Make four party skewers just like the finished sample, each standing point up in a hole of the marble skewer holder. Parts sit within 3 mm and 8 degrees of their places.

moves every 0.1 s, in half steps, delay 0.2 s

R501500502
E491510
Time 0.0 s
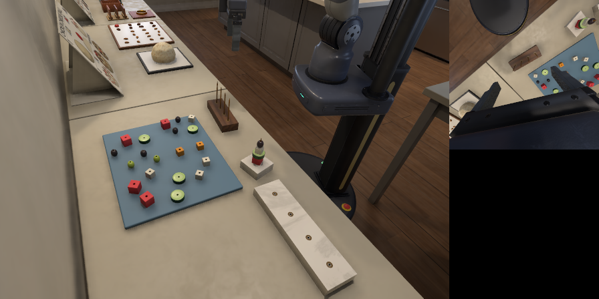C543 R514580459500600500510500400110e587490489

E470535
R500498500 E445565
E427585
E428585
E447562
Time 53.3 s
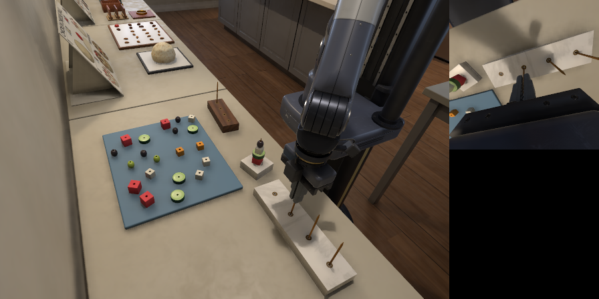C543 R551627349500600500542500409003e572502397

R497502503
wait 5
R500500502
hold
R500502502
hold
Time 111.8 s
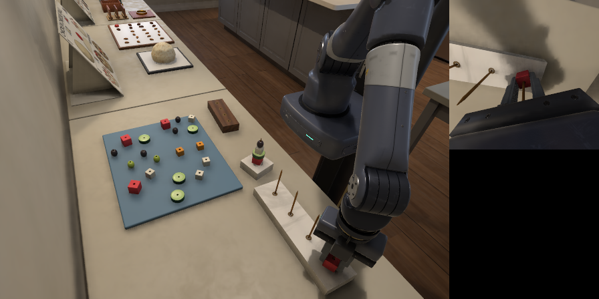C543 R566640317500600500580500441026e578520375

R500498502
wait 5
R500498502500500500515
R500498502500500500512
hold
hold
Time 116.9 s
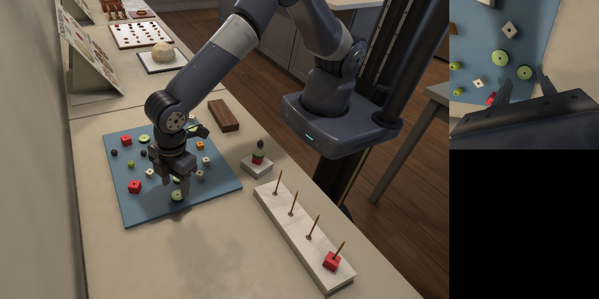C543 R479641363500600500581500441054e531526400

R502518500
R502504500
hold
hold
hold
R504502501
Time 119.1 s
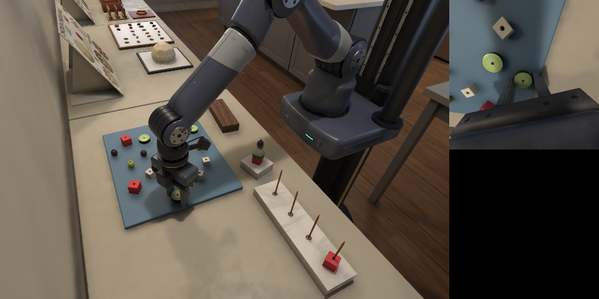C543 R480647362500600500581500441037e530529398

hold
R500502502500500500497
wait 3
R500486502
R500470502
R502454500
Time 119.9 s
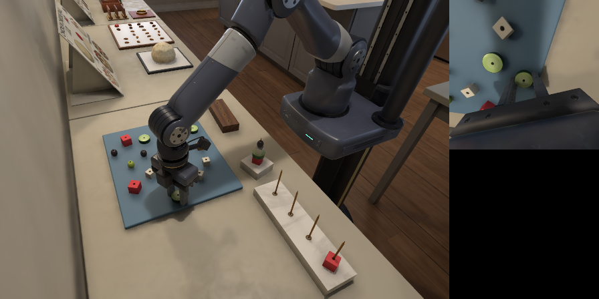C543 R480646362500600500581500441034e530529399

R509450498
R527452490
R544458482
R558466473
R566474467
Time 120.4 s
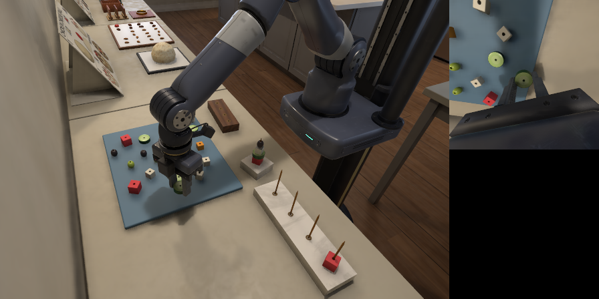C543 R485634360500600500581500441034e536521400

R573478462
R579478462
R584476461
R584476461
R584476459
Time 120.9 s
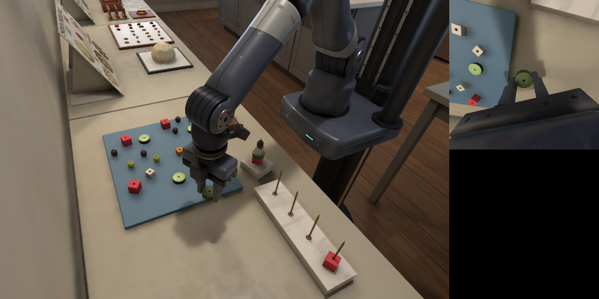C543 R506628349500600500581500441034e549513396

R586474459
R586474459
R584474459
R584476461
R581476462
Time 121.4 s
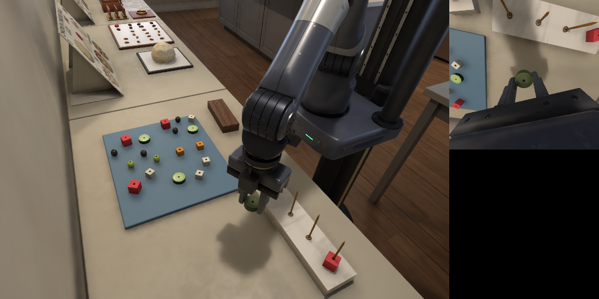C543 R531620336500600500581500441034e562508393

R579476462
R575476463
R570478466
R565482469
R563488470
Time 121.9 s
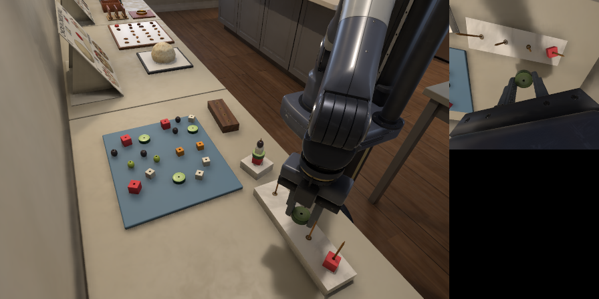C543 R550615326500600500580500441034e573507391

R560494472
R555502476
R546510480
R528520488
R511526497
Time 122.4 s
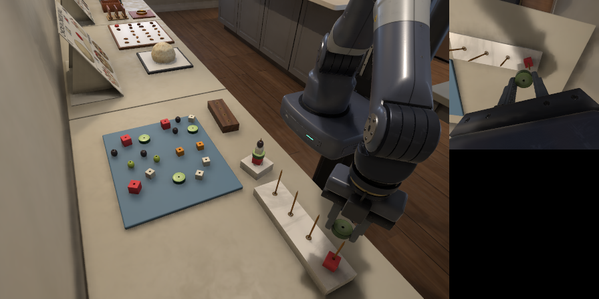C543 R566615318500600500581500441034e580508387

R500518502
hold
R500500502
hold
hold
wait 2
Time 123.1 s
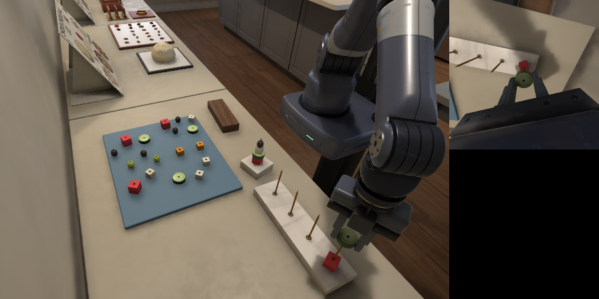C543 R567619317500600500581500441034e580510385

R500500502
hold
R500502502
R499504504
R499504504
R500504502
R500504500
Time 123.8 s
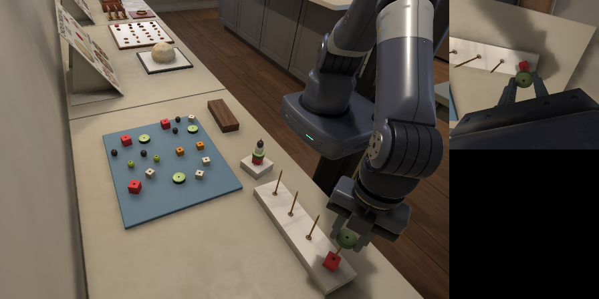C543 R567620318500600500581500441034e580510384

R500506500
R500506502
R500508502
R500510502
R500510502
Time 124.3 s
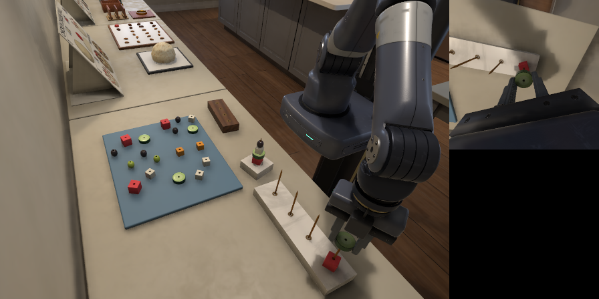C543 R567622317500600500581500441034e580511383

R498508501
R498508501
R498508501
R500510502
R500510502
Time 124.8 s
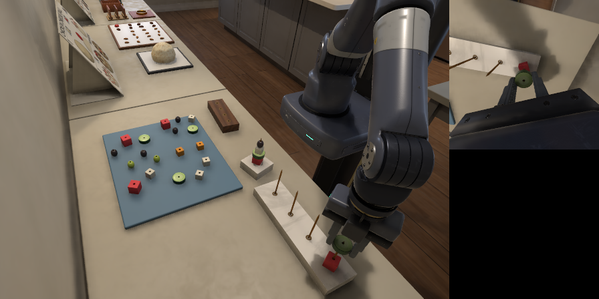C543 R566625317500600500581500441034e579513382

R500510502
R500510502
R500510502
R500508502
R500508502
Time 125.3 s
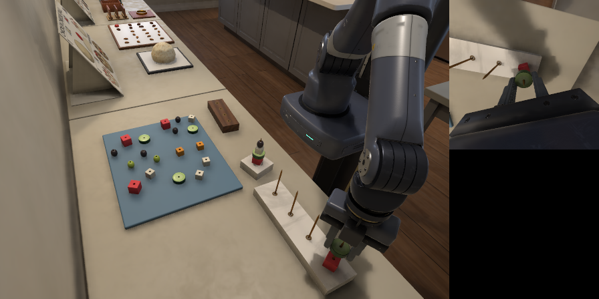C543 R566628317500600500581500441034e579514380

R500510502
R500510502
R500510502
R500510502
R500510502
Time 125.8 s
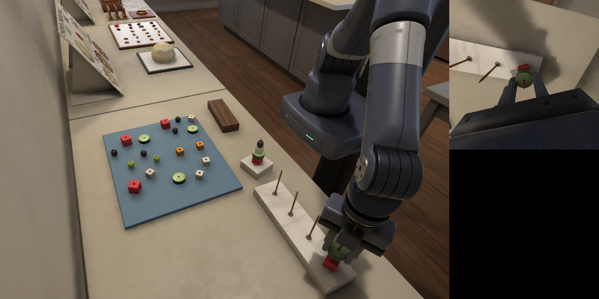C543 R566631317500600500581500441034e578516379

R500510502
R500510502
R500508502
R500504502
R500502502
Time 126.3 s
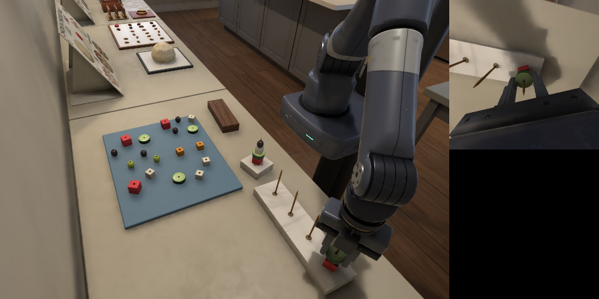C543 R566634317500600500581500441034e578517378

hold
R501500502
R501502502
hold
R500502502
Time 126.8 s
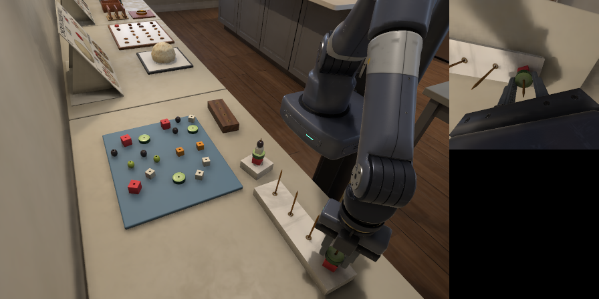C543 R566635317500600500581500441034e578518377

R500502502
R501504502
hold
R500502502
R498502501
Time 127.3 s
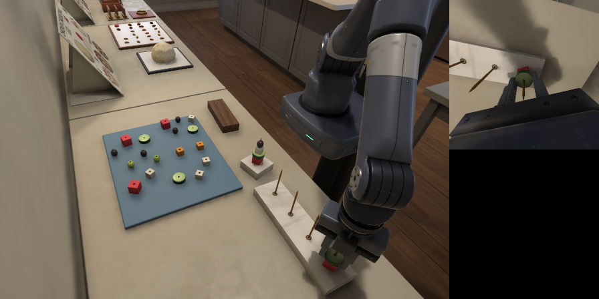C543 R566636317500600500581500441034e578518377

R500502502
R500498502
hold
hold
hold
hold
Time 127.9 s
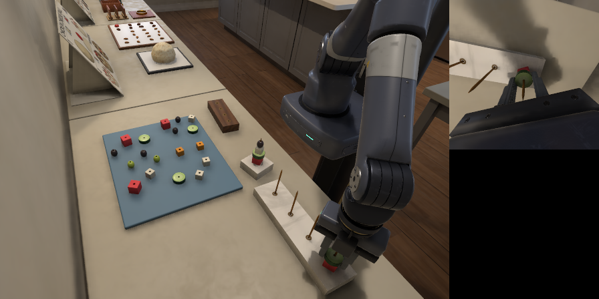C543 R566636317500600500581500441034e578518377

hold
R500498502500500500514
hold
hold
hold
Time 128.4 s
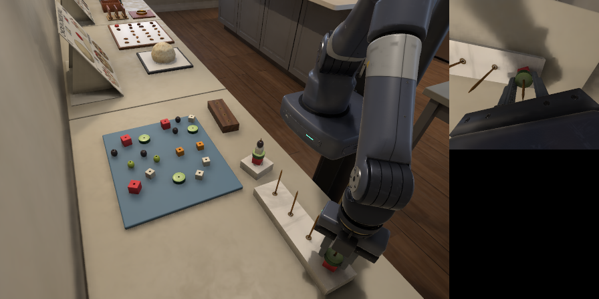C543 R566636317500600500581500441039e578518377

R501490502
R501470502
R501448502
R501434502
R500432502
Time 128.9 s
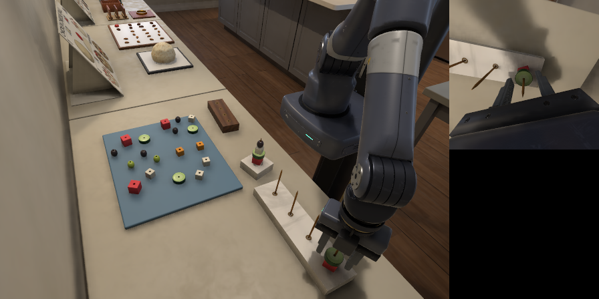C543 R566632317500600500581500441048e579515379

R500440502
R500458502
R500480502
hold
hold
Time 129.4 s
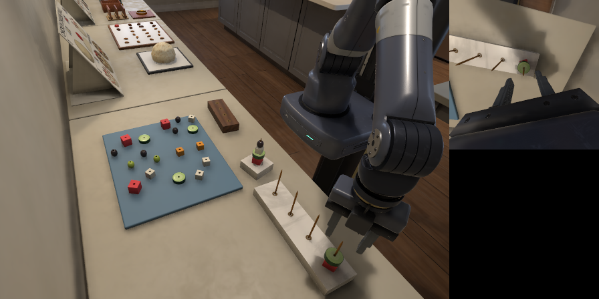C543 R566617317500600500581500441048e580510385

hold
R487498509
R475498517500500500503
R466498523
R460498527500498500497
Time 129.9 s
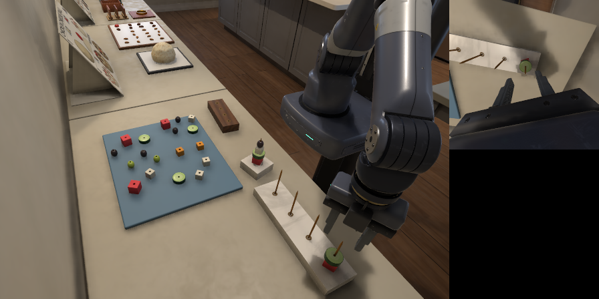C543 R563617319500600500580500441051e578509386

R454500530
R449502533500498500500
R444504534500498500497
R440506537
R435506538500498502500
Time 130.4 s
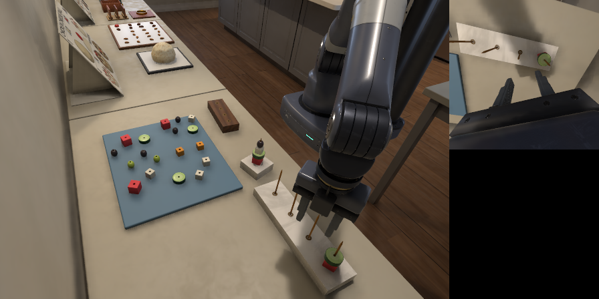C543 R548618328501600500582500442045e572507390

R432506541
R427508544500498500500
R423506547500498500496
R422506549
R422508549500498500500
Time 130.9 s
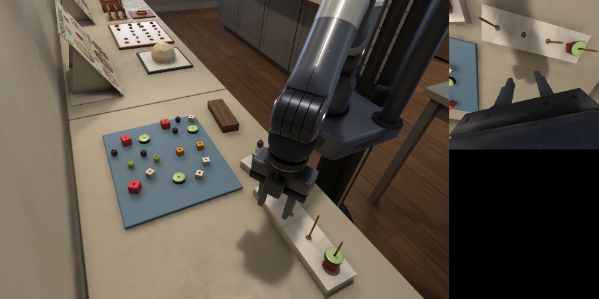C543 R531620338500600500583499444041e563507394

R422512549
R420512548500498502500
R420510548500498502500
R420508550500498502496
R419508552502498500500
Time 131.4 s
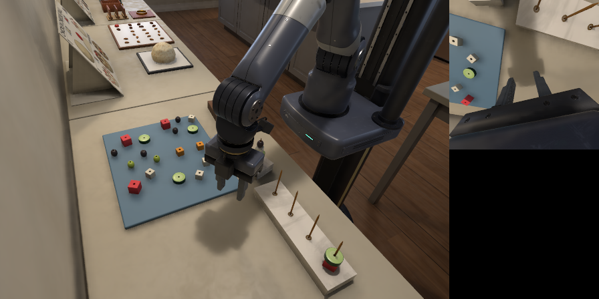C543 R509623351500600499584499445041e552510399

R419506552502498500500
R422508551500498500500
R422510549500498502500
R422508549500498502500
R425506547
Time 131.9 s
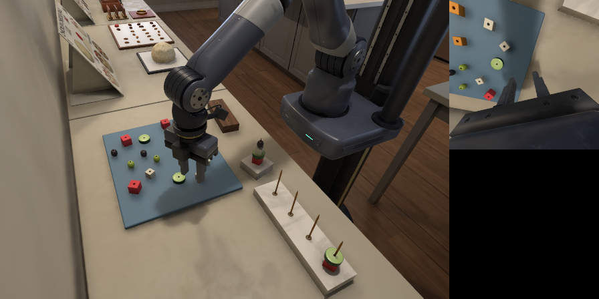C543 R484626366500600500585500447037e539515405

R427508546
R430510543
R435512540
R440516537
R456530528
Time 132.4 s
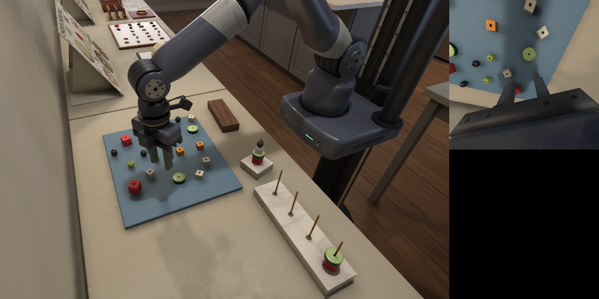C543 R466629377500600500585500447037e528523410

R475544519
R487548509
R495544503
R500538500
R500532500
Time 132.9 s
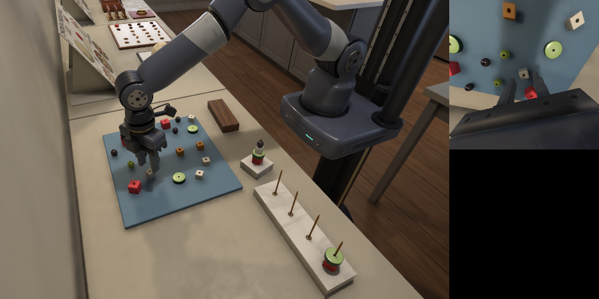C543 R459641381500600500585500447037e521532410

R500518502
hold
hold
R502498500
hold
hold
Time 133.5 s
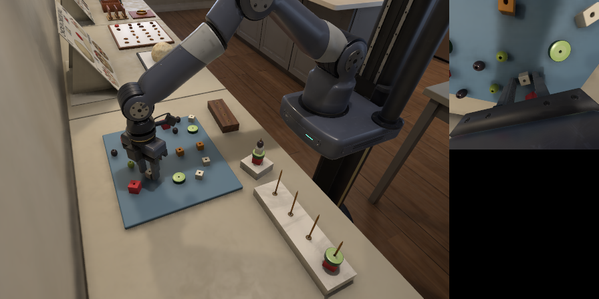C543 R459645381500600500585500447037e520534410

R502504500
R504506499
hold
R502500500
R500500502500500500497
hold
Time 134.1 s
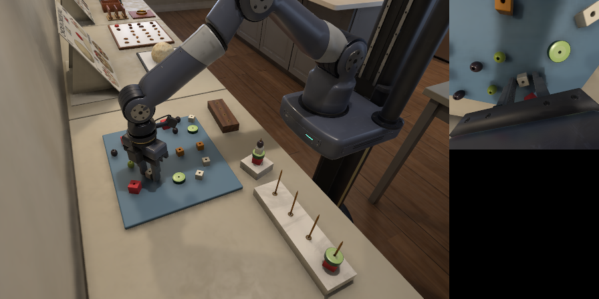C543 R459646381500600500585500447036e519535409

R502498500500500500497
hold
R502498500500500500497
hold
R500498502500500500497
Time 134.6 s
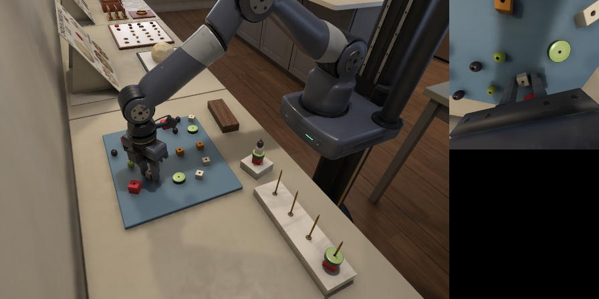C543 R459646381500600500585500447028e519535409

hold
R501498502500500500497
hold
R502498500500500500497
hold
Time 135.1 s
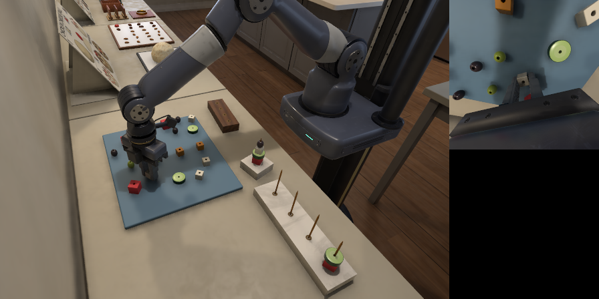C543 R459646381500600500585500447020e519535409

R501498502500500500497
hold
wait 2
R502484500
R502468500
R502458500
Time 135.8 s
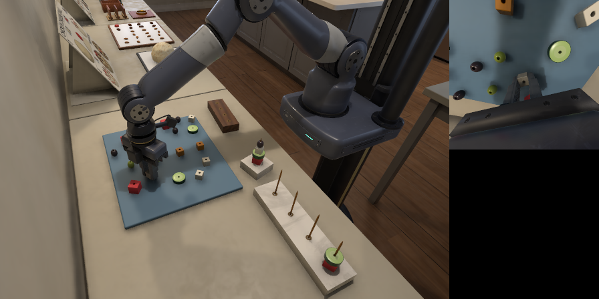C543 R459643381500600500585500447020e520534409

R507456498
R521456489
R536462480
R550474471
R560482465500502500500
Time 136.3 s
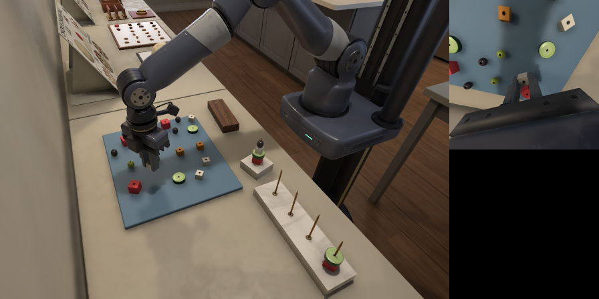C543 R463634378500600500585500447020e525526410

R567482463
R569482461498502500500
R574482460498502500500
R578482459500502500500
R581478456500502500500
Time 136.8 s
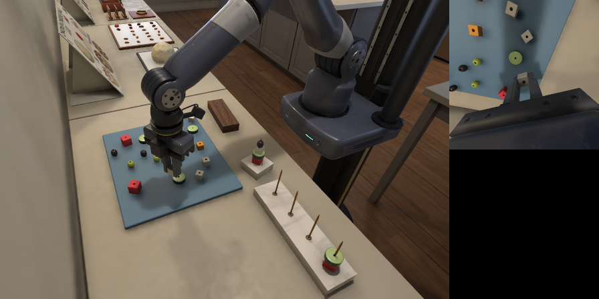C543 R481629367500600500584500446020e536518405

R581478454
R583480456500502498500
R582480458
R583480456498502500500
R583480454498504500500
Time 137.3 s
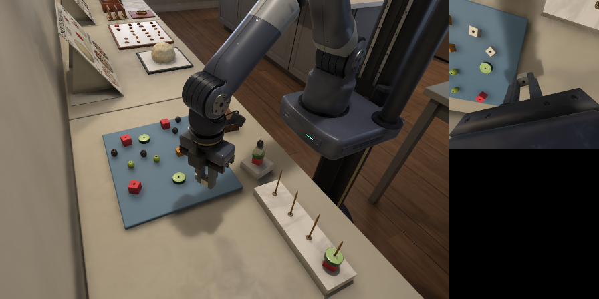C543 R504624354500600500583500444020e549510400

R584480452
R583478454500502500500
R583480454
R581482454500502498500
R579482455
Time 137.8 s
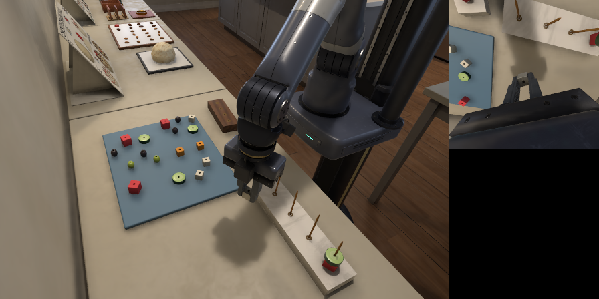C543 R527619341499600500582501442020e562506396

R578482457498502500500
R574482460
R567484461
R565486462
R563490468
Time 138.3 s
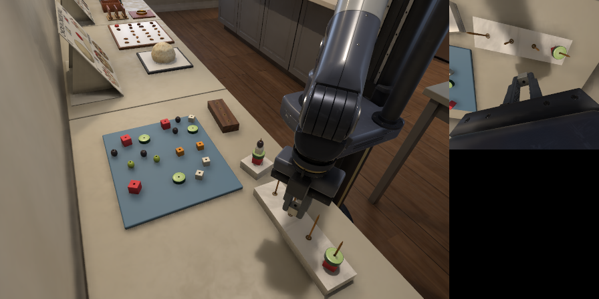C543 R547614329500600500581500441020e572506393

R559492469
R555496470
R547502475
R538510480
R521520489
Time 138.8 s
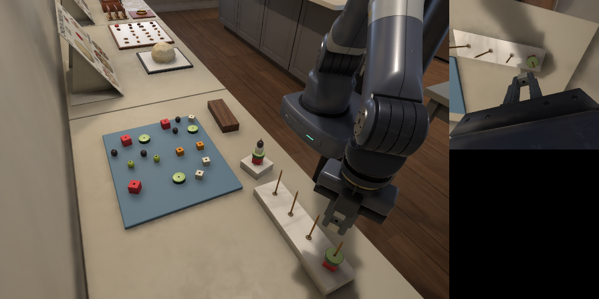C543 R563613320500600500581500441020e579507388

R509526496
R501518502
R500506502
hold
hold
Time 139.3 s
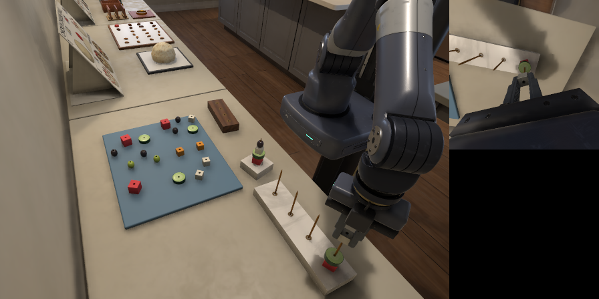C543 R566618318500600500581500441020e580509385

R500500502
R500502500
R500504500
R500504500
R500504502
R500504502
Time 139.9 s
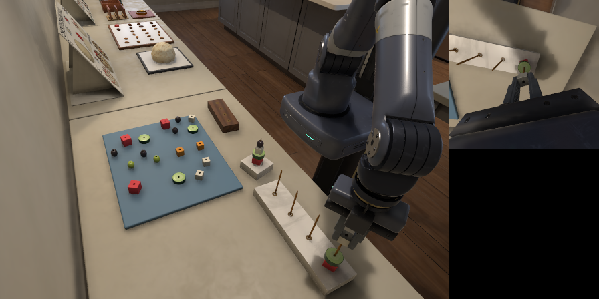C543 R566619317500600500581500441020e580510384

R500504502
R500504502
R500504502
R500504502
R502506500
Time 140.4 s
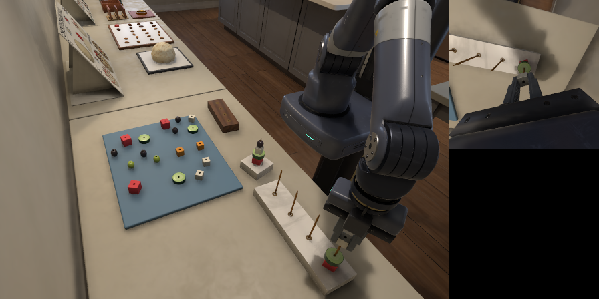C543 R566620317500600500581500441020e579511384

R502508500
R500510500
R500510500
R500510500
R500510502
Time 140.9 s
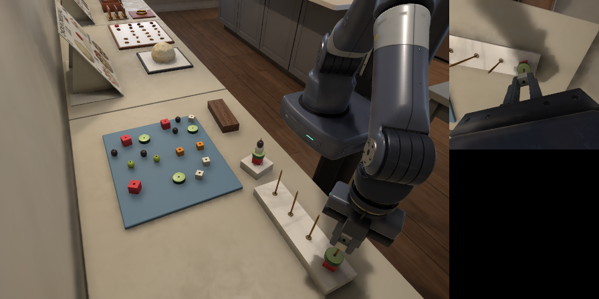C543 R566623317500600500581500441020e579512382

R500510502
R501510502
R501510502
R500510502
R500510502
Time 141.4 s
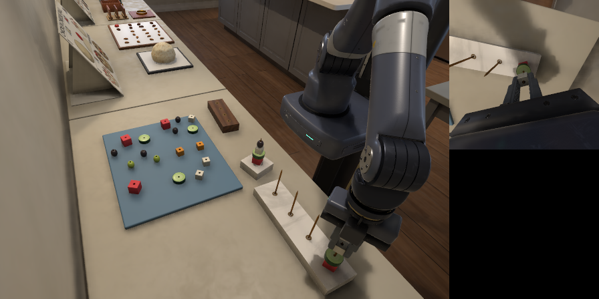C543 R566626317500600500581500441020e579513381

R500510502
R500508502
R500508502
R500510502
R500510502
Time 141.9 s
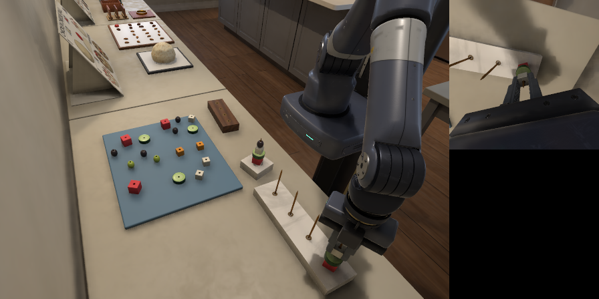C543 R566630317500600500581500441020e579515380

R500508502
R501504502
R501502502
R501502502
R500504502
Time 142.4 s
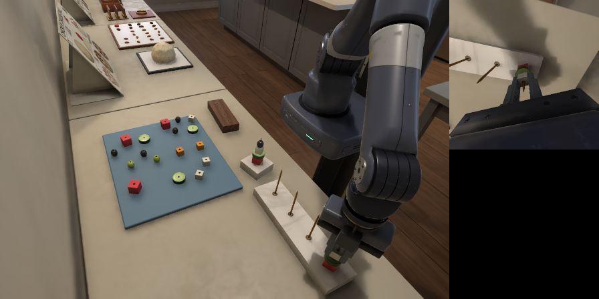C543 R566631317500600500581500441020e578516379

hold
R500502502
R500502502
R500498502
hold
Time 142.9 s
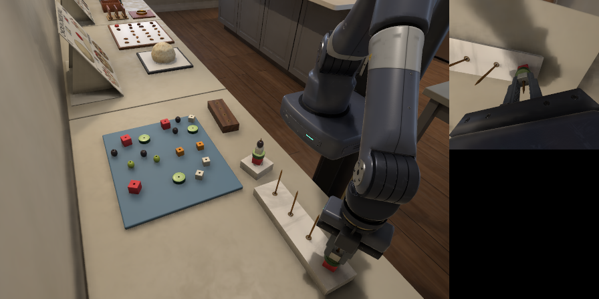C543 R566632317500600500581500441020e578516378

hold
hold
hold
hold
R500498502500500500512
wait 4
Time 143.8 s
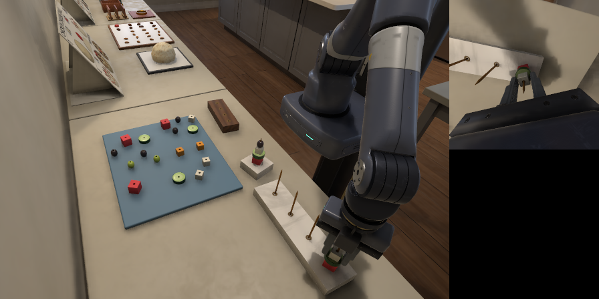C543 R566632317500600500581500441032e578516378

R501478502
R501450502
R501434502
R500436502
R500454502
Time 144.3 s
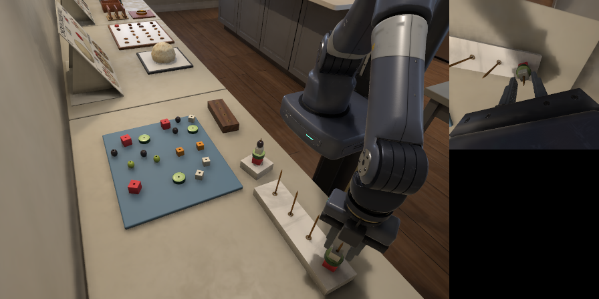C543 R566624317500600500581500441032e579512382

R500480502
hold
hold
hold
R489498510
R477498519
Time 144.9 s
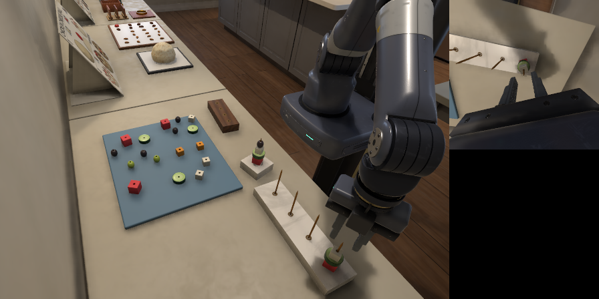C543 R566618317500600500581500441032e580510385

R467498525
R462498530
R457498535
R452498536500502500504
R449502539
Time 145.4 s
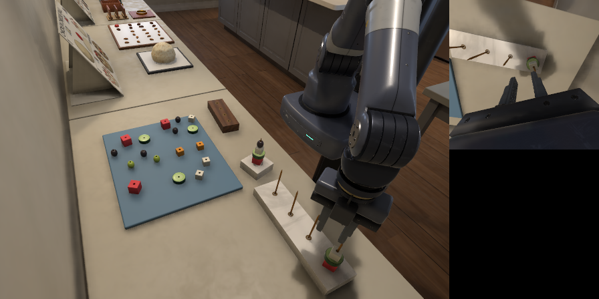C543 R558618323500600500581500441032e575508388

R446502543500500500497
R442504545
R437506546
R432506549
R429504553
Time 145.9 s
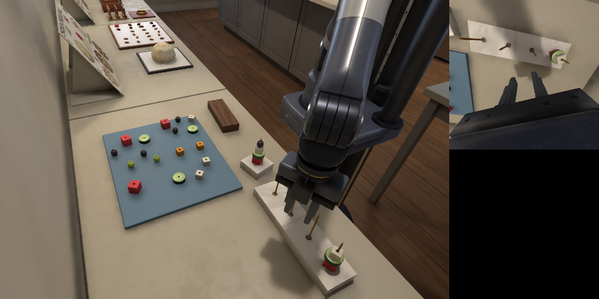C543 R543619334501600500581499441033e568506394

R429506555
R427508554
R427508556501500502504
R424508558
R424508558500500500500
